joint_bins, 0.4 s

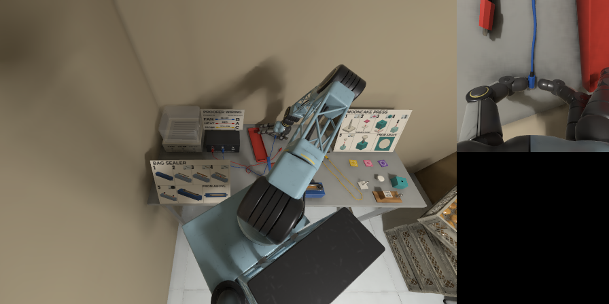R joints 68 77 20 83 -20 21 -84, 524 -564 11, 20 7 -98, 76 62 20, 17, tips 0 -21 158, 30 125 157, 0 19 160, -30 125 157. Torso joints 806. Base. Head -32 57. Camera -1 166 1094, 46 -28 -84, -52 -85 0

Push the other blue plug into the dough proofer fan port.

126 129 125 124 130 135 132 15 128 129 127 128 128 129 128 125 127 128 128 129 128 128 128 128 128 128
